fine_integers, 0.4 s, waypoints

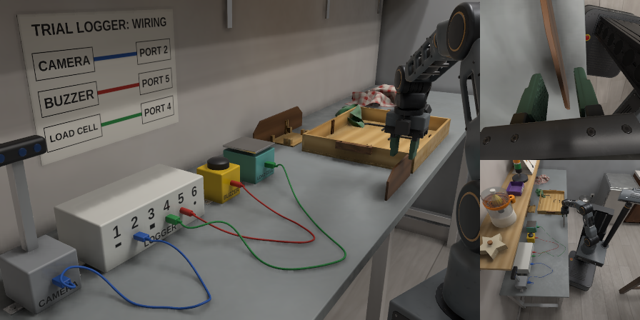R -231 -387 99, 0 0 -100, -34 94 0, 36. Base. Camera 752 269 481, -54 -77 -34, -82 58 0
-23112,-38670,9922,5418,-30935,-12,3566,0,0,0

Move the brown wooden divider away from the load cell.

-22970,-38717,5807,5414,-30929,4,3566,-1,0,2
